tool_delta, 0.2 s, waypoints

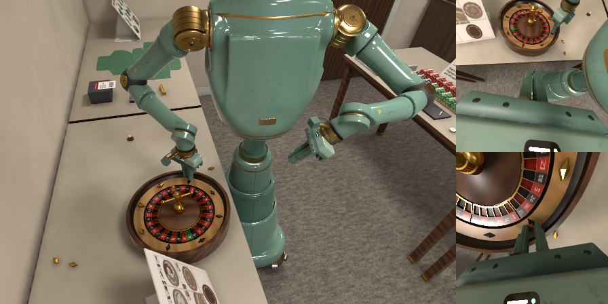R -130 830 747, 0 100 0, -83 0 56, 13. L 215 617 634, -66 75 1, 3 0 100, 4. Base. Camera 1754, 2 68 73, 100 -3 0

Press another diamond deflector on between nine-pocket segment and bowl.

R501501503500500500487 L500500500500500500503 B500500500
